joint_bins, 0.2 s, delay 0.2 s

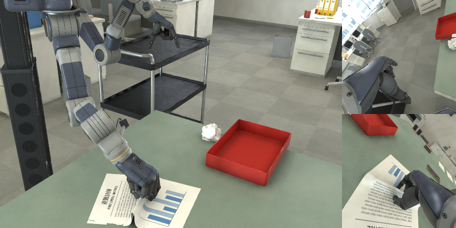R joints 76 39 4 64 26 -80 -51, 285 -702 13, 0 0 -100, 89 -46 0, 11, tips 16 28 123, 16 64 124, 7 44 69, -10 40 61, -21 40 55. L joints -51 61 6 88 -35 -115 22, 464 -93 267, 0 0 -100, -100 0 0, 72, tips 15 12 123, 15 -105 124, 6 -43 74, -10 -40 67, -21 -39 59. Torso joints 605. Camera 175 -1432 629, 21 87 -44, 97 -22 3

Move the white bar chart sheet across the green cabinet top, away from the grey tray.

128 131 128 134 127 120 132 2 128 129 128 128 126 128 128 128 127 128 129 128 128 129 127 128 128 128 129 128 128 128 191 128 128 128 128 128 128 128 128 128 128 128 128 128 128 128 128
